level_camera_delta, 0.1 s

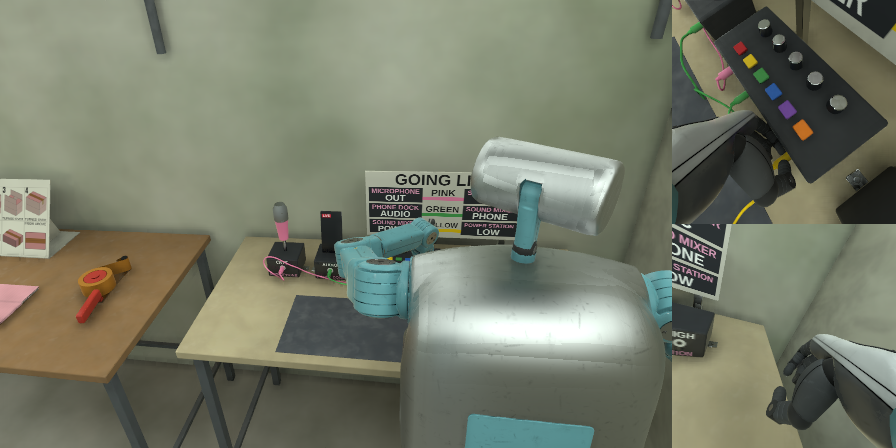R 614 851 999, -9 94 33, 70 -17 69, 11, tips 17 29 106, 17 66 108, 6 43 74. L 254 934 1199, 64 77 9, 77 -61 -18, 2, tips 14 -35 106, 18 -59 109, 7 -45 63. Base. Camera 967, -3 51 86, 100 6 0

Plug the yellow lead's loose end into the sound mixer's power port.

R500500499500500500501t500500500i500500500m500500500 L488486491500500500503t500503500i500498499m500500500
